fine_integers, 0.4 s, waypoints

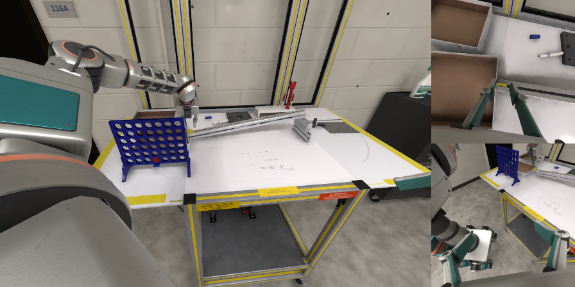R 435 -83 1157, -13 74 -66, 97 24 8, 144. L 655 670 1001, 35 37 -86, 70 -72 -2, 35. Camera 113 56 1410, 65 53 -55, 63 -78 0
43535,-8265,115738,-14617,-19324,-7426,14389,65457,66977,100067,-26316,-10599,-7017,3545

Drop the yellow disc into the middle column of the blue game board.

43528,-8273,115734,-14614,-19321,-7424,14393,66325,67984,96998,-26311,-10709,-6898,3546
